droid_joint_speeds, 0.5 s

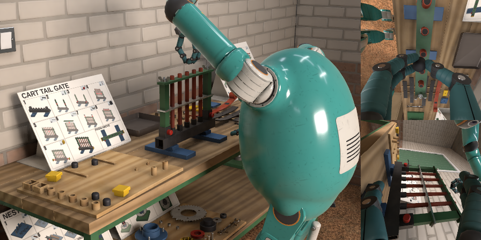R joints 69 81 -124 116 45 70 -10, 287 -174 962, 23 95 21, -23 -16 96, 126, tips 0 -75 146, 12 74 147, -12 74 147. L joints 135 33 -94 73 -50 92 65, 433 -30 1195, -1 1 -100, 100 2 -1, 11, tips 0 14 144, 12 -12 146, -12 -16 146. Torso joints 482. Base. Camera -721 1568 1523, 58 -77 -28, -80 -60 -1

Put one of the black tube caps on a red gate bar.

[0.00, 0.00, 0.00, 0.00, 0.00, 0.00, 0.00, 0.00, 0.000, 0.000, 0.000, 0.000, 0.000, 0.000, 0.000, 0.000, 0.000, 0.00, -0.50, 0.03, -0.61, 0.00, 0.10, -0.06, 1.00, 0.000, 0.000, 0.000, 0.000, 0.000, 0.000, 0.000, 0.000, 0.000, 0.000, 0.000, 0.000, 0.000]
